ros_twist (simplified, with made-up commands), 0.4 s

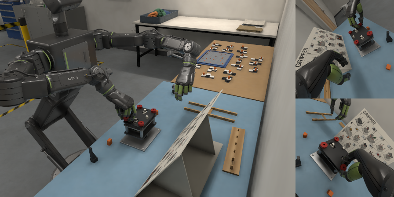R 454 -112 132, 0 1 -100, 95 32 0, 17, tips 15 31 124, 24 62 125, 6 63 126, -10 40 58, -21 41 52. L 609 121 161, 1 0 -100, -10 99 0, 29, tips 15 -25 124, 23 -69 125, 7 -70 126, -10 -40 66, -22 -39 60. Base. Camera 930 -748 673, -43 75 -50, 87 49 -2

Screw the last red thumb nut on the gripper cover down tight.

right_twist: {linear: {x: 0.001, y: 0.001, z: 0.000}, angular: {x: -0.01, y: 0.00, z: -1.89}}
right_gripper: {position: 0.002}
right_thumb: {thumb_x: 0.000, thumb_y: 0.000, thumb_z: 0.000}
right_index: {index_x: 0.000, index_y: 0.000, index_z: 0.000}
right_middle: {middle_x: 0.000, middle_y: 0.000, middle_z: 0.000}
right_ring: {ring_x: -0.002, ring_y: 0.008, ring_z: -0.006}
right_little: {little_x: -0.001, little_y: 0.004, little_z: -0.004}
left_twist: {linear: {x: 0.000, y: 0.000, z: 0.000}, angular: {x: 0.00, y: 0.00, z: 0.00}}
left_gripper: {position: 0.029}
left_thumb: {thumb_x: 0.000, thumb_y: 0.000, thumb_z: 0.000}
left_index: {index_x: 0.000, index_y: 0.000, index_z: 0.000}
left_middle: {middle_x: 0.000, middle_y: 0.000, middle_z: 0.000}
left_ring: {ring_x: 0.000, ring_y: 0.000, ring_z: 0.000}
left_little: {little_x: 0.000, little_y: 0.000, little_z: 0.000}
cmd_vel: {linear: {x: 0.000, y: 0.000}, angular: {z: 0.000}}
